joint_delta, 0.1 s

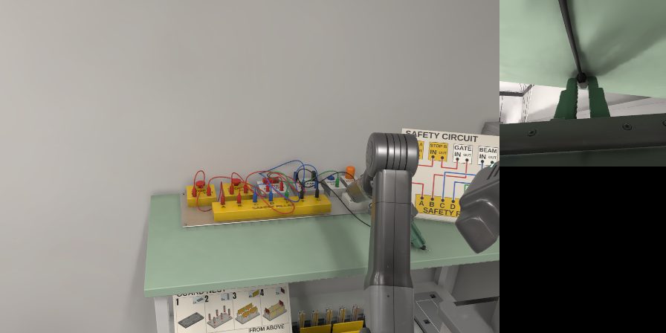R joints 16 40 82 -35 90 -43, 437 -294 857, -57 -43 -70, 60 -80 0, 13. Torso joints 275. Base. Camera -498 411 1575, 89 -17 -41, -18 -98 2

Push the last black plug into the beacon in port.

R500492494503508492487 B500500500
